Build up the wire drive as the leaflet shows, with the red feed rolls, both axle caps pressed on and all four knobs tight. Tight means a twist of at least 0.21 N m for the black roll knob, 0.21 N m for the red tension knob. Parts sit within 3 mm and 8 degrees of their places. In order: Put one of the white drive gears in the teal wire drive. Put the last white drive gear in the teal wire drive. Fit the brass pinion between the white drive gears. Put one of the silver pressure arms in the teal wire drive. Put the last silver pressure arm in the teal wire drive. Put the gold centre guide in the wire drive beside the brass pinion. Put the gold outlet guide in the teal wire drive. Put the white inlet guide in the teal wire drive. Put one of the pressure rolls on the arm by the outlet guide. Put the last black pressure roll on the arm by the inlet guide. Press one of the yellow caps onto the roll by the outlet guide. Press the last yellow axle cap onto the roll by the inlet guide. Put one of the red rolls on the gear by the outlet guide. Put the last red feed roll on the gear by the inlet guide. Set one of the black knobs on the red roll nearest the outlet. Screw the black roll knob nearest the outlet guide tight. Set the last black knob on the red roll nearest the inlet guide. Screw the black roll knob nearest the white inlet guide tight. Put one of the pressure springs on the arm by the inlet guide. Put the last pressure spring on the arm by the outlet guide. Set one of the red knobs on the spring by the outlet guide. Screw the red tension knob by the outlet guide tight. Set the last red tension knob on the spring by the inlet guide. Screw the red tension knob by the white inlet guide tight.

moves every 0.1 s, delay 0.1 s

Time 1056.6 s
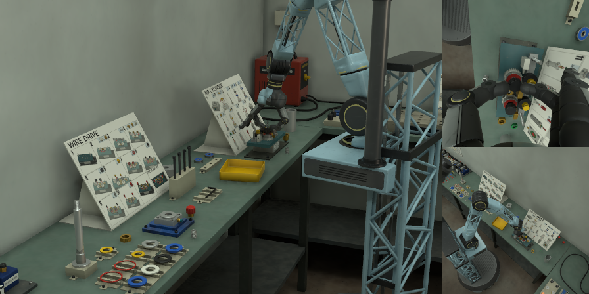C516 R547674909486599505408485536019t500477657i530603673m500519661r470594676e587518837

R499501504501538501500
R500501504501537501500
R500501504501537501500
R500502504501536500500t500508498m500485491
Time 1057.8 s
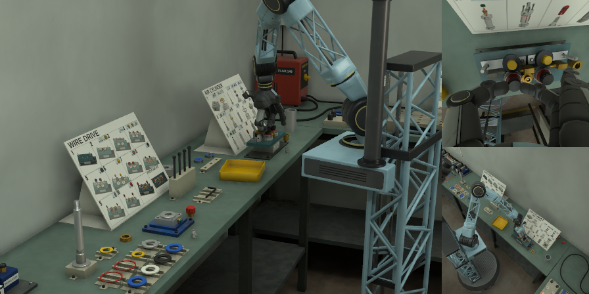C516 R547674909509599511565486575019t500476658i530603673m500518661r470594676e548534812

R502501501499551502500
R502501501499551502500e466531495
R502501500499552502500
R501501500500551502500
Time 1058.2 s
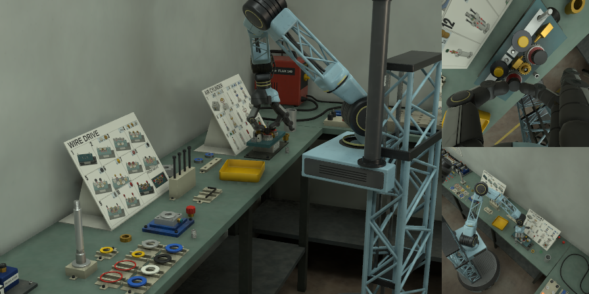C516 R548674909510599502598490517019t500476659i530603673m500518661r470594676e537543810

R501501499501550502500
R501501499501546502500t500505498i500503498m500492496e479524497
R500501499500539501500t500501500i500501500m500499500
R500500500500522500500t500499500m500501501
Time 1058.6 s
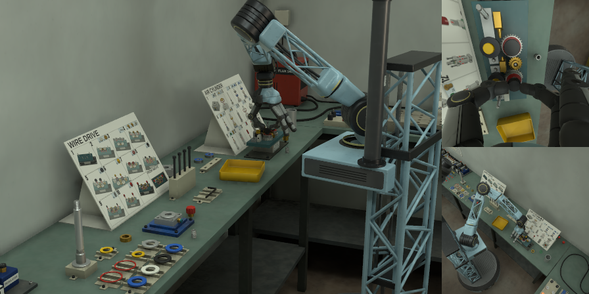C516 R548674909506600496581493442019t500476659i530602674m500518660r470594676e526556809

R500498500500494500500m500501500
R500497500500471499500t500498500m500502500
R500496501499458498500m500502500r500502499e516481499
R499497501499451497500t500496500i500511493m500506500r500516492e519479499
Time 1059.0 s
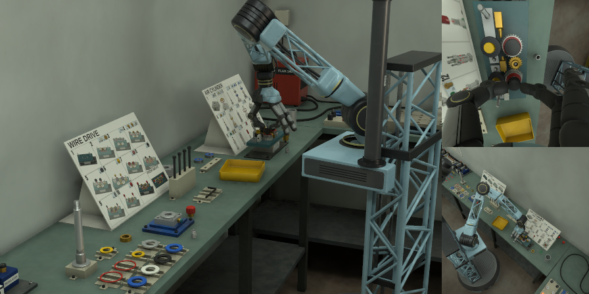C516 R548673909508600497592492462021t500475659i530603673m500519661r470594676e528553809

R499499500500449497500t500496499i500516489m500507499r500520489
R500499500501449497500t500497499r500517490
R500499500501449497500t500499499i500509492r500516489e527474500
R500500499502449498500i500509492m500501500r500512491
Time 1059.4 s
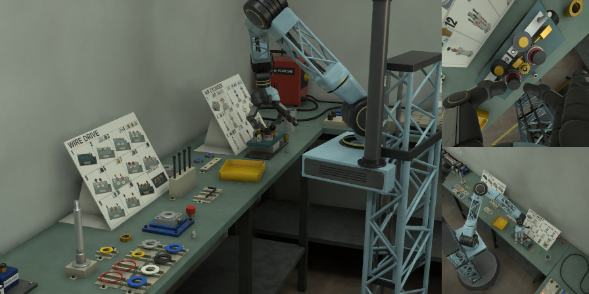C516 R548673910511599505591488539031t500471658i530616664m500526660r470613666e538543809

R501500499502450498500i500508493r500509493
R501499500502451498500
R500500500502454499500i500503497
R500500499502456500500i500505496r500501499e540476516
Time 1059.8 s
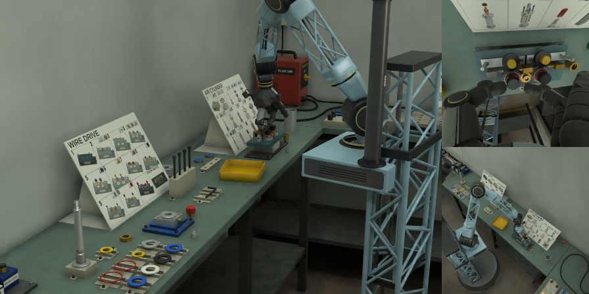C516 R548673910505599515531484594031t500471658i530621660m500526660r470624658e558527814

R501499500501458500500
R501499500501462500500i500505496
R501499500500464501500i500504496
R501500500500464501500i500502498
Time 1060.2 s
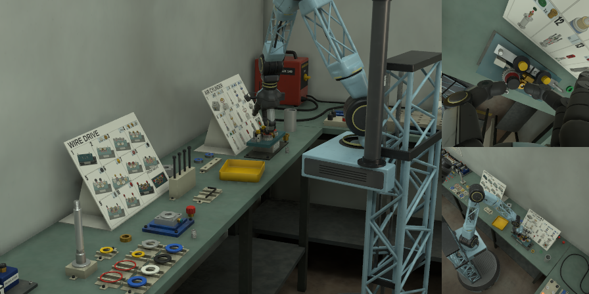C516 R547673910495598517471482594031t500471658i530624658m500526660r470624657e574520823

R500500500500465500500
R500500500499466500500
R500499500499466500500e516498516
R501499501499464500500
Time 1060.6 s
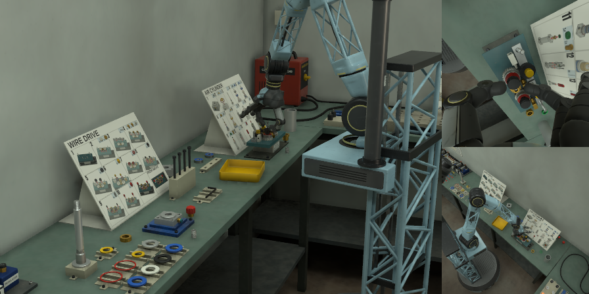C516 R547673909488599513432483571031t500471658i530625657m500526660r470624657e582518829

R500500500499462499500
R501500500499461498500
R500500501499459498500
R500500501499457498500
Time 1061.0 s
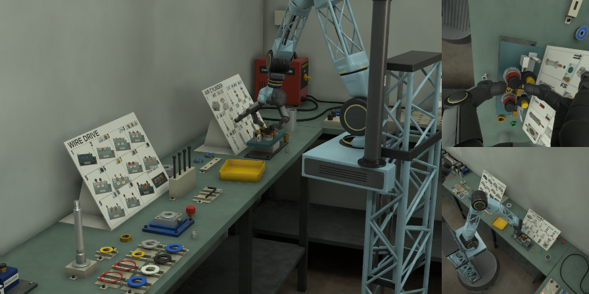C516 R547673909486599504403485520031t500471658i530625657m500526660r470624657e587518835

R500501500499455497500
R500500500500453497500e499504511
R500500500501451497500
R500500500501450498500
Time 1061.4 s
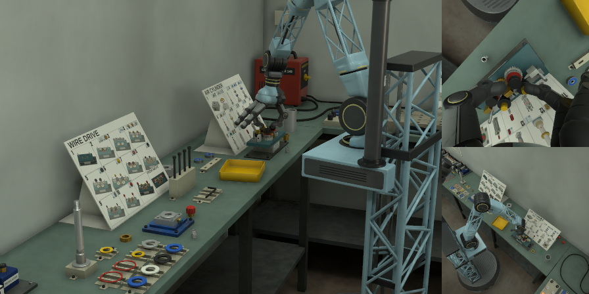C516 R547673909492600494418490444031t500471658i530625657m500526660r470624657e588519842

R500500500502449498500
R500500500502449499500
R500501499502450499500
R500502500501451499500e501501505
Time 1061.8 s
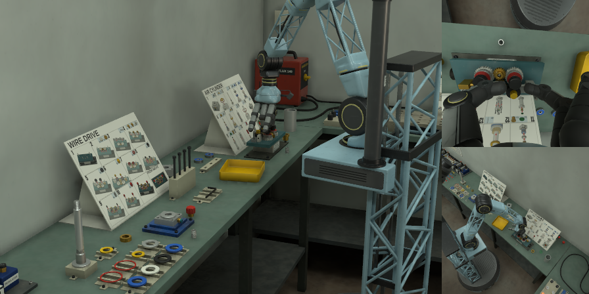C516 R548673909499600494482493402031t500471658i530625657m500526660r470624657e591520846

R500503500501454500500t500503500m500497500
R500503499500460500500t500505500m500495500
R501503500500471500500
R500502500500486500500t500504500m500495500
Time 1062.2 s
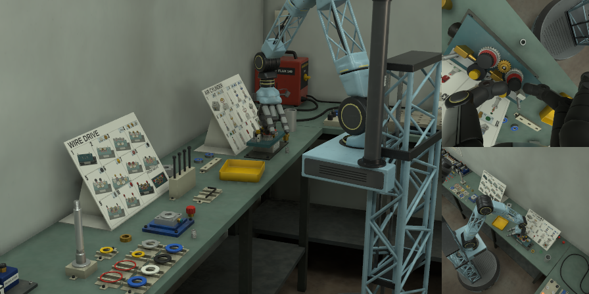C516 R548674909502600494537494407026t500474658i530625657m500523660r470624657e591520848

Rt500503500m500495500
Rt500503500m500495500
Rt500498500m500495500
R500500500t500501499i500499501m500496498r500499501
Rt500502498i500494505m500495497r500495505
R500500501500505500500t500505498i500493506m500493496r500493506
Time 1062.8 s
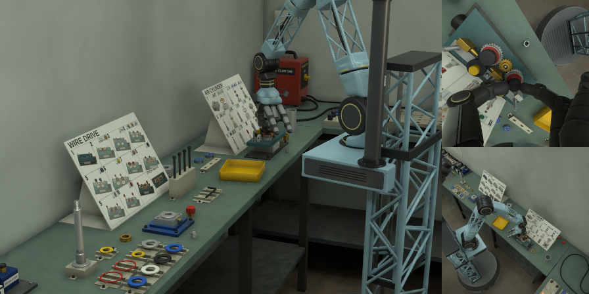C516 R548674909503600494544494410019t500476658i530625657m500518661r470624657e592520849

R499500500500518500500t500505498i500493506m500492496r500493506e503500502
R499500500500531500500t500505498i500492506m500491496r500494505
R499500500500542500500t500506498i500492506r500493505
R499500500499548500500i500493505m500489495
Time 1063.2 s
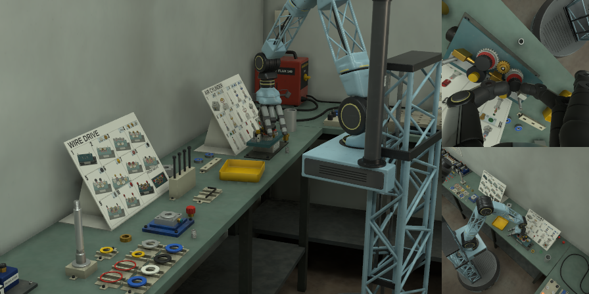C516 R548674909501600494519494402019t500477658i530617664m500519660r470617663e592520849

R499500501498550501500t500506497i500493505m500488494
R499501501498551501500t500507497i500494504m500487494r500495503
R499501501498551501500t500507497i500495503m500486493r500493504
R499501501498551502500i500496502m500485492r500492505
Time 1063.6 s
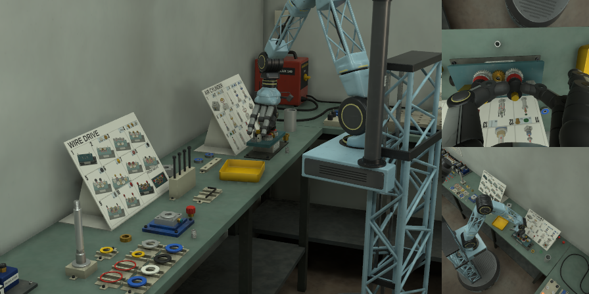C516 R548674909495600493439491422019t500477658i530607670m500519661r470610668e590520846

R499501501499551503500t500508497i500496502r500492504e495498490
R499501502499550503500i500495503m500484491r500493504
R499501502499547503500i500494503r500494503
R499501502500544503500r500494503
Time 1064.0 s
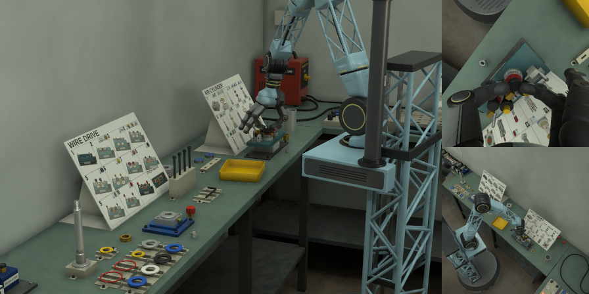C516 R547674909488599497403488478019t500477658i530603672m500519661r470601673e589519842

R499501502501543503500
R499501502501541502500t500508497i500496501
R499501502501539502500
R500501503501538502500
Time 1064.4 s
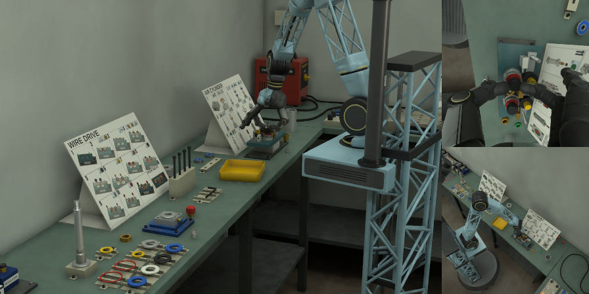C516 R547674909486599506410485542018t500477657i530597675m500519661r470596676e587518836

R500501503501536501500e482503484
R500501503501535501500
R500501503501536501500
R500502503501535500500
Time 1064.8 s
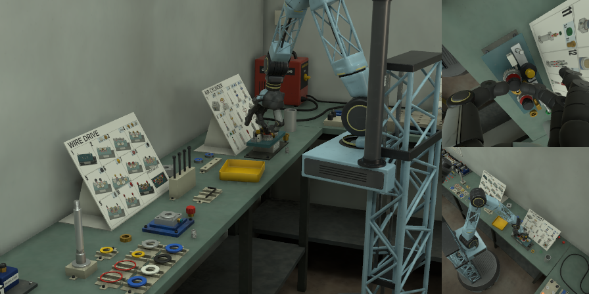C516 R547675909491599515453483586018t500477657i530595676m500518661r470596676e578519827

R500502503501534499500
R501501503500536500500e466513480
R501502503500539500500
R501502503500542500500
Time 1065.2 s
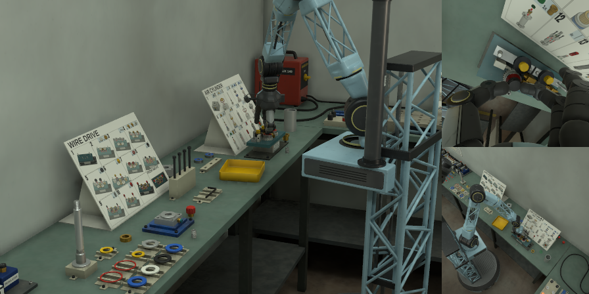C516 R547675909500599516505484599018t500476658i530595676m500518661r470596676e564524819

R501501502499545500500
R501501502499547500500
R501501502499549501500
R501501501499550502500
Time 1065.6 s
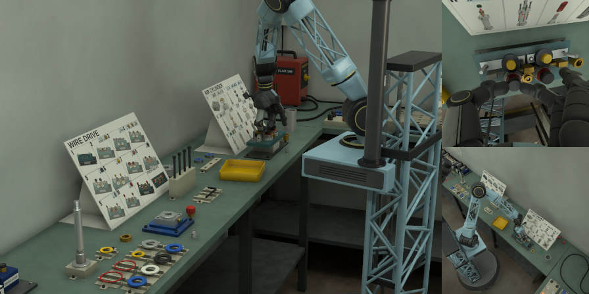C516 R548675909509599511560486578018t500476658i530595676m500518661r470596676e551532813

R501501501499551502500e464530494
R501501501499552502500
R501501500500551502500
R501501500500550503500
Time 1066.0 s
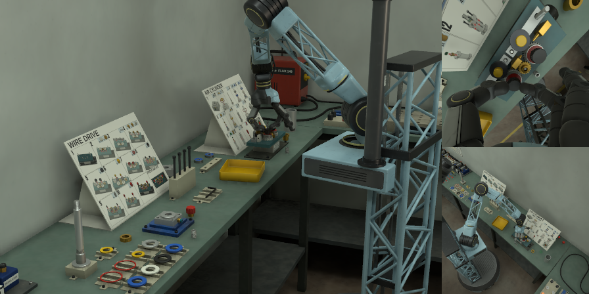C516 R548675909510600501599490503018t500476658i530595676m500518661r470595676e534546810

R501501500500548502500t500506497m500489494e478524498
R500501500500541501500t500502499m500497498
R500500500501528501500t500499500m500501500
R500499501500502500500
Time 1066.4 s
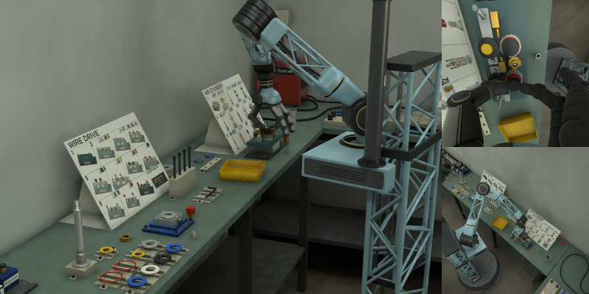C516 R548675909506600496583493445018t500476658i530595676m500518660r470595676e528553810

R500497500499477499500t500498500m500501500e508491500
R500496501499460498500t500498500m500502500
R500496500500451498500t500496500i500508496m500505500r500508496
R500498500500448498500t500495500i500516492m500507500r500517491
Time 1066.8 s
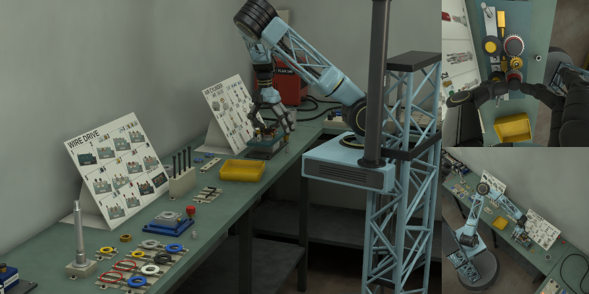C516 R548674909508600497594491467021t500475658i530595676m500519661r470595676e531550810

R500499500500448497500t500497500i500522488r500519489e523477500
R500500500501449497500i500519488r500516489
R500500499502449497500i500513490r500512491
R501499500503450498500r500510492
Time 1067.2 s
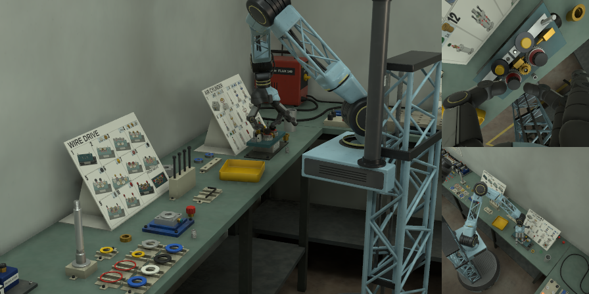C516 R548673909511599507584487552031t500471658i530619662m500526661r470616664e546536811

R500499500502451498500i500505496
R500500499502453499500i500505496r500503497
R500500499502456500500
R501499500501458500500
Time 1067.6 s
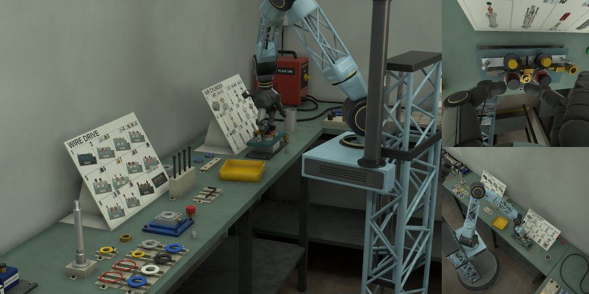C516 R547673910506599515534484593032t500471658i530623659m500526661r470624658e559527815

R501500500501461500500r500504497
R500500500501464501500i500502498e530488518
R501499500500466501500r500503497
R501499500499466500500
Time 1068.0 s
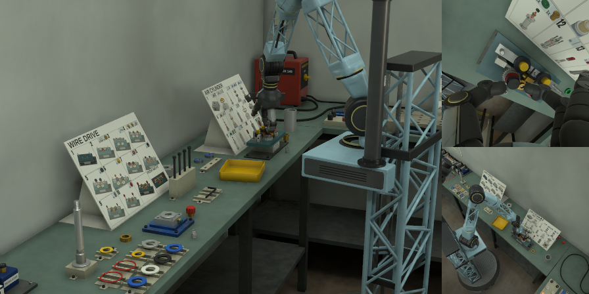C516 R547673910495598517475482595032t500471658i530623659m500526661r470624658e574520823

R501500500499466500500
R500500500499465500500m500500499
R500500500499464499500
R500499501499464499500
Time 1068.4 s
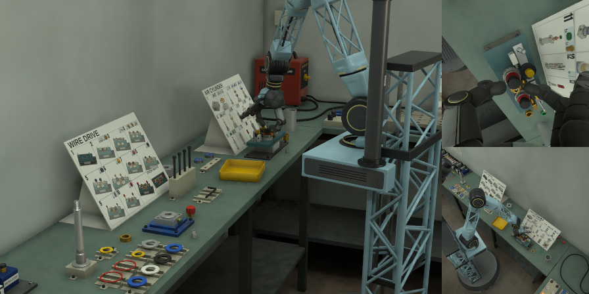C516 R547673909488599511425483564031t500471658i530623659m500526660r470625657e586517833

R500500501499463499500
R500500500499461499500
R500500500499459498500e503503513
R500500500499456498500
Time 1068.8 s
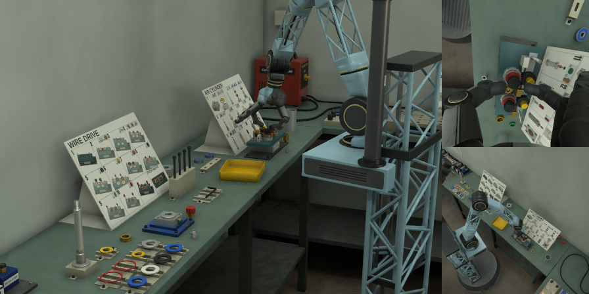C516 R547673909486599502402486511031t500471658i530623659m500526660r470625657e589518839

R499500500500453497500
R500500501501451497500
R500500500501450498500
R500501500501450498500
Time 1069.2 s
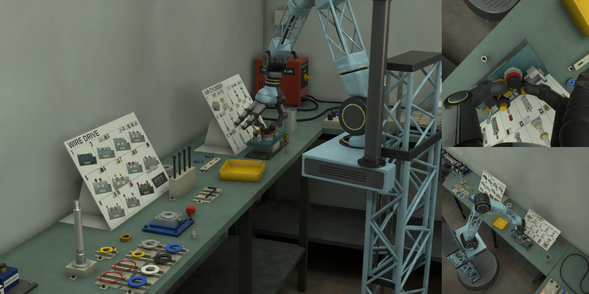C516 R547673909491599495414490450031t500471658i530623659m500526660r470625657e590519843

R500500500502449498500e500502505
R500500500502449499500
R500501499502450500500
R501503500501452500500t500502499i500502498m500499500
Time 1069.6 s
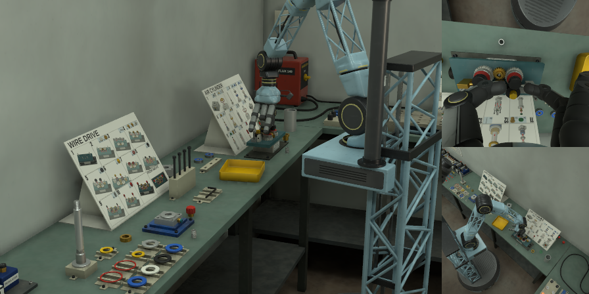C516 R547673909499600493484493402031t500471658i530623659m500526660r470625657e591520847

R501503500501458500500t500505499m500495500
R500503500501466500500
R500502500500480500500t500504500m500495500
R500501500t500503500m500495500
